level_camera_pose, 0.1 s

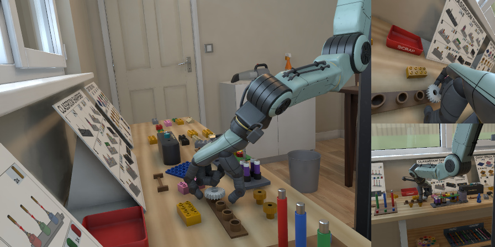R 40 313 615, 0 100 0, -91 0 41, 38, tips 20 17 139, 20 95 140, 8 52 89, -13 49 79. Base. Camera 325, -2 21 98, 100 9 0
R510578404500600500409500541038t500500500i500500500m500500500r500500500 B500500500

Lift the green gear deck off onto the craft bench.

R510577404t499500500
